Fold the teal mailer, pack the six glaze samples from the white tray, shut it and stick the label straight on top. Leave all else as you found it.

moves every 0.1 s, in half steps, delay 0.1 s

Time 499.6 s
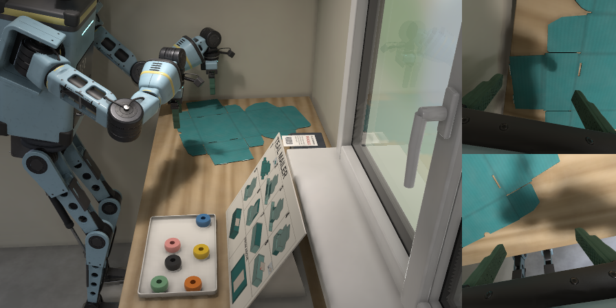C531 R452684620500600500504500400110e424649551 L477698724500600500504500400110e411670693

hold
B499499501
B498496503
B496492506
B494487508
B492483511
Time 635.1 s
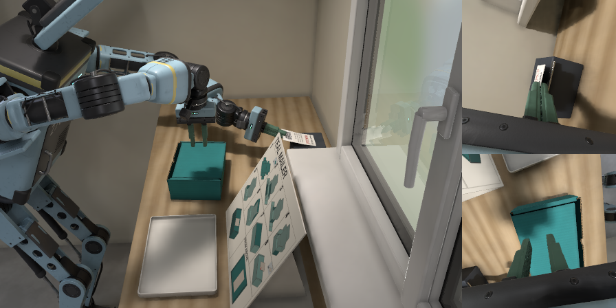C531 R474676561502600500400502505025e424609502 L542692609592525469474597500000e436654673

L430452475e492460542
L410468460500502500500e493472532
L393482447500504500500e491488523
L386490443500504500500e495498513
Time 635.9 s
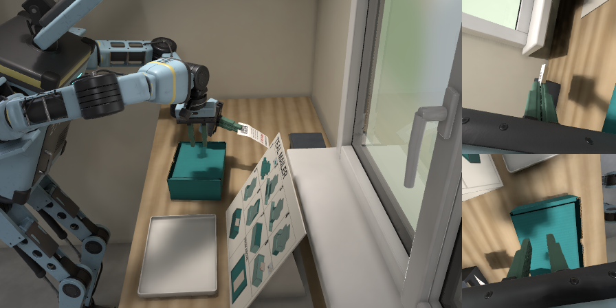C531 R474676561502600500400502505025e424609502 L502679592590525465474597502000e434646684

L388500450500504500500e509518470
L397506459e508522466
L404512466e507528461
L408512471e506530459
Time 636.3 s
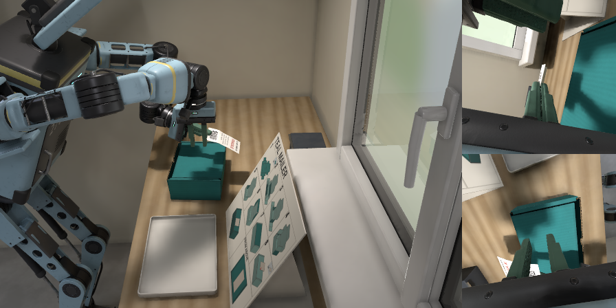C531 R473676561502600500400502505025e424609502 L478679582589525463474597502000e436649678

L414514477e503532459
L447508486e502520472
hold
hold
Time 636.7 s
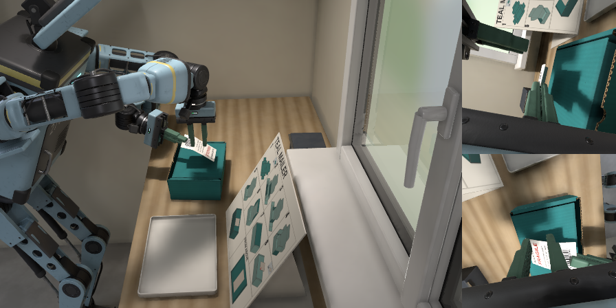C531 R473676561502600500400502505025e424609502 L461681577589525463474597502000e437655670

L502498499
L502502499
L504514499
L509528499500498500500
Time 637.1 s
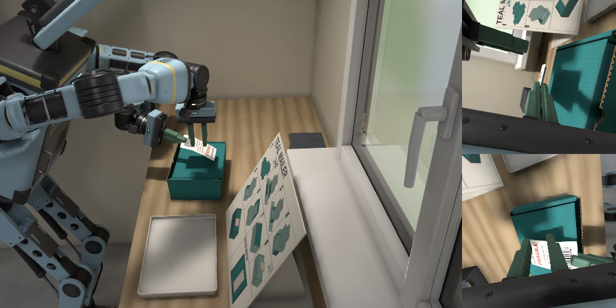C531 R473676561502600500400502505025e424609502 L461681577589524463474597502000e437655670

L507534500
R502504503 L503536501
R508528526 L496534501
R517554549500502500500 L491534501e495516493
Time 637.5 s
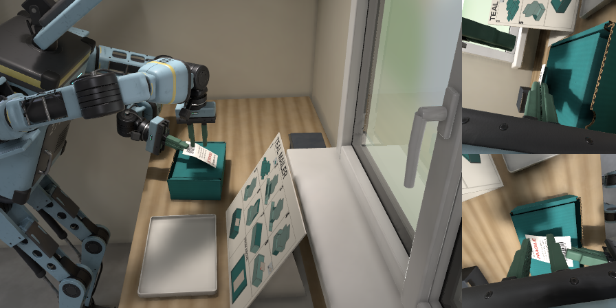C531 R474676561502600500400502505025e424609503 L463688577590524463474597502000e436659669

R520566561 L489534502
R521568559 L490530500
R515572543 L492520498
R510572525
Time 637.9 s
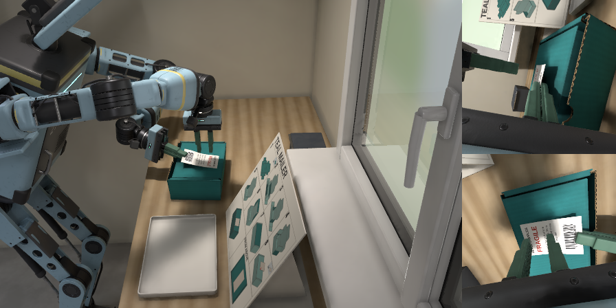C531 R478689573502600500400502506025e429617514 L461695577590524463474597502000e435663668

R504554509
R499530503
R500514500
hold
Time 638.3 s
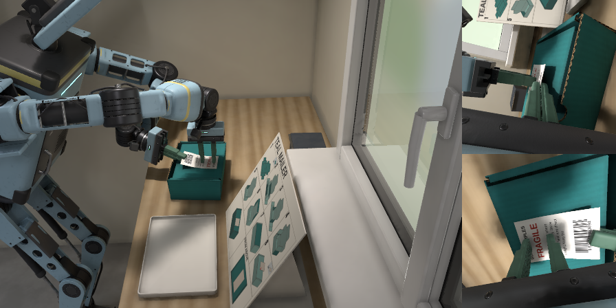C531 R479699576502600500400502506025e431624519 L460696577590525464474597502000e434663668

hold
hold
R500510500 L499496498499500498514
L499496498499500498509
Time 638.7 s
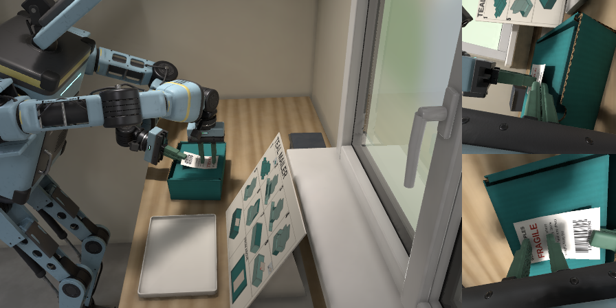C531 R479700576502600500400502506025e431624519 L460697577590525464474596502000e434664668

L498496501
hold
hold
L502498499
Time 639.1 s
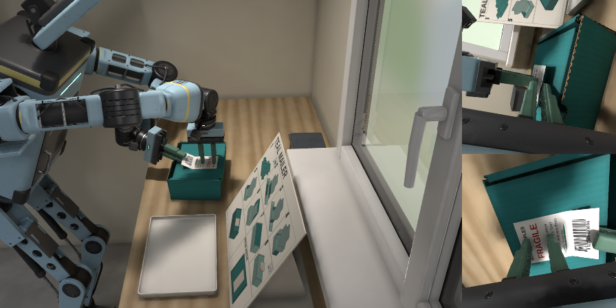C531 R479700576503600500400503506025e431624519 L460696577590524463474597502008e434664668

L488492501
L462488502
R493494500 L448478502501500509500e502498489
R483472500 L452460501500500522500e508482490
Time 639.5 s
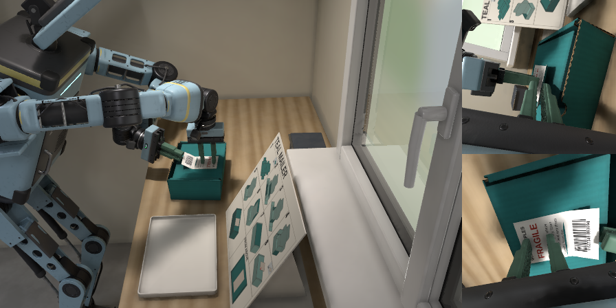C531 R479700576503600500400503506025e431624519 L456694577590524463474597502008e434664668

R466462499 L461444500500498529500
R443474502e491464477 L462442502502498535500
R437500504 L470454501502500528500
R449524503 L486478500
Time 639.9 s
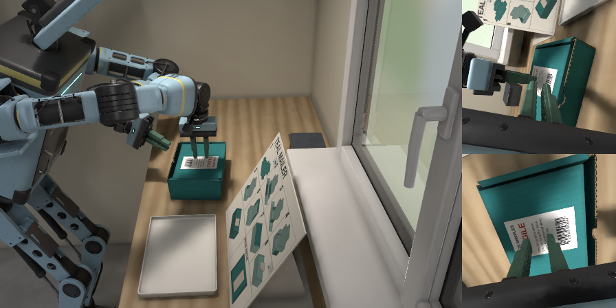C531 R471695577503600500400503506025e429618515 L447684578583542464455589502008e436660666

R468534503
R486528500 L503500501500500500500
R497518499
R500512500
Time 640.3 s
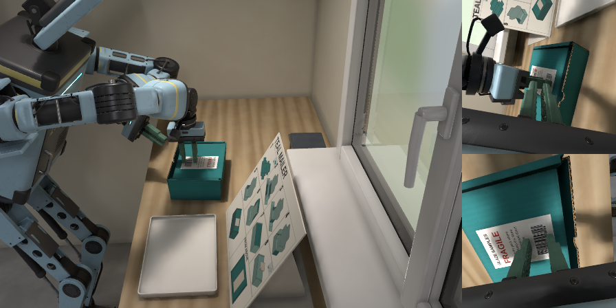C531 R464700577503600500400503506025e429619513 L445681578581547464450587503008e437658666

L500502500
hold
hold
hold
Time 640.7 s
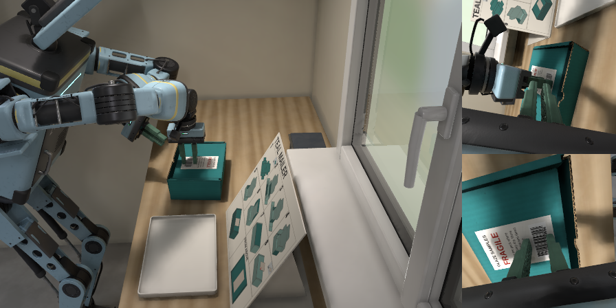C531 R464701577503600500400503506025e429619513 L445681578581547464451587503008e437658666

hold
R500470500 L500500500500500500537
R499434496
R499414474508500497500 L500498500
R494422448514502495500e469458422
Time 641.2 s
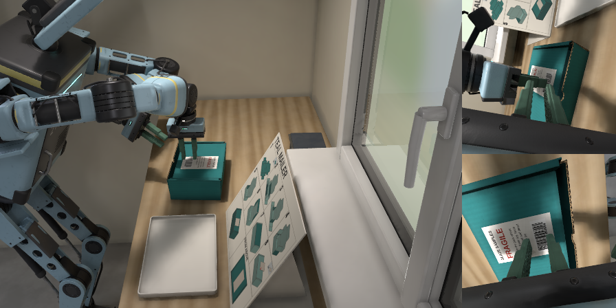C531 R464694577503600500400503506025e428616512 L445681578581547464450587503025e437659666

R492434425521502495500e457470394
R491446412524500496500e446490379
R493450405525500495500e436500379
R493456412524500493500
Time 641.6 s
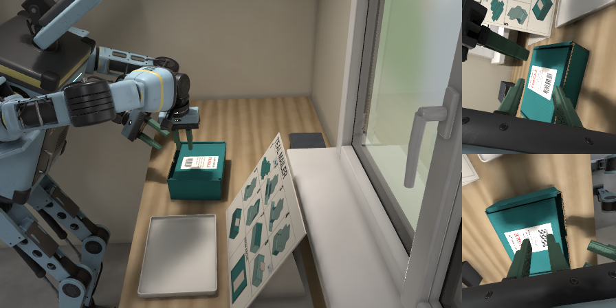C531 R462679562507599514400506507025e419609490 L445681578581547464451587503045e437658666

R496470447
R498492482504500499500
hold
hold
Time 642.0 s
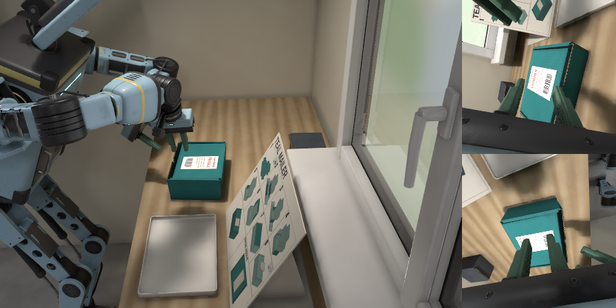C531 R461673550510596526401509508025e410611475 L445681578581547464451587503045e436658666

hold
hold
L499500498
hold
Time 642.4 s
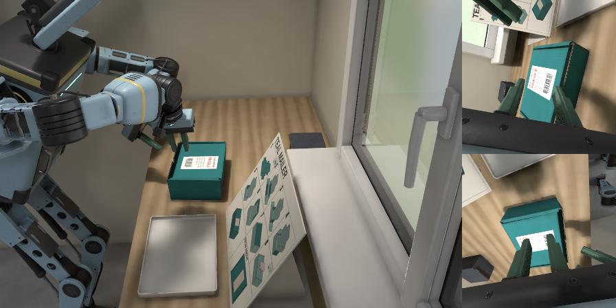C531 R461673550510596525401508508025e410611475 L445681578581547464451587503045e437658666

hold
hold
hold
hold
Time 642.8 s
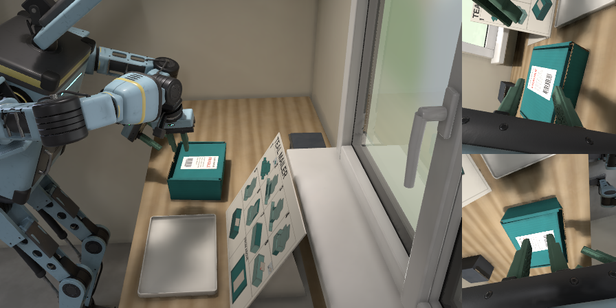C531 R461673550510596525401508508025e410611475 L445681577581547464451587503045e437658666

hold
hold
hold
hold
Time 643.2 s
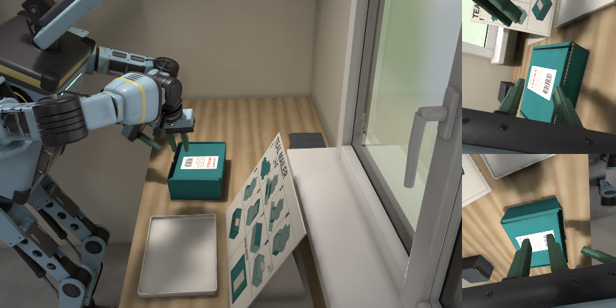C531 R461673550510596525401508508025e410611475 L445681578581547464451587503045e437658666

done
